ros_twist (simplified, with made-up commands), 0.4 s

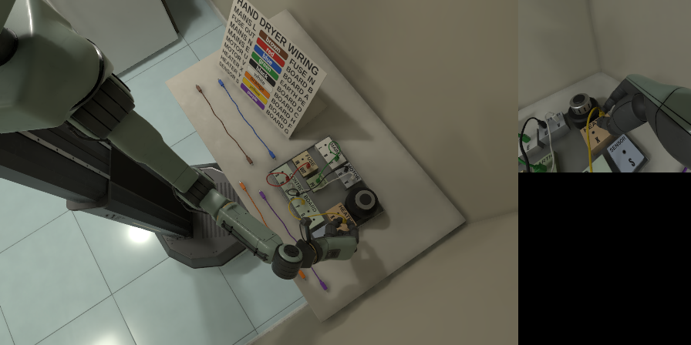R 602 -220 978, 29 62 -73, 90 -43 -1, 0, tips 19 45 148, 22 69 150, 8 54 76, -13 51 68. Base. Camera 416 -348 2045, -5 28 -96, 99 -9 -8

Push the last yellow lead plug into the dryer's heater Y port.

twist: {linear: {x: 0.012, y: 0.000, z: -0.044}, angular: {x: 0.00, y: -0.01, z: 0.00}}
gripper: {position: 0.000}
thumb: {thumb_x: 0.000, thumb_y: 0.000, thumb_z: 0.000}
index: {index_x: 0.000, index_y: 0.000, index_z: 0.000}
middle: {middle_x: 0.000, middle_y: 0.000, middle_z: 0.000}
ring: {ring_x: 0.000, ring_y: 0.000, ring_z: 0.000}
cmd_vel: {linear: {x: 0.000, y: 0.000}, angular: {z: 0.000}}
